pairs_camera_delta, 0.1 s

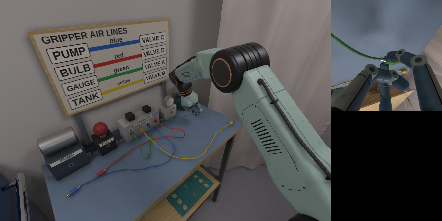R 159 15 861, 39 68 62, 84 -54 6, 19, tips 0 28 101, 12 2 142, -12 2 142. Base. Camera 564, -3 -83 -55

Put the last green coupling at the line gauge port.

position x=-4 y=-4 z=-4 rotation rx=-0.4 ry=-8.2 rz=-4.9 grip=-15 thumb thumb_x=+0 thumb_y=+0 thumb_z=+0 index index_x=-18 index_y=-1 index_z=-10 middle middle_x=+18 middle_y=-1 middle_z=-10
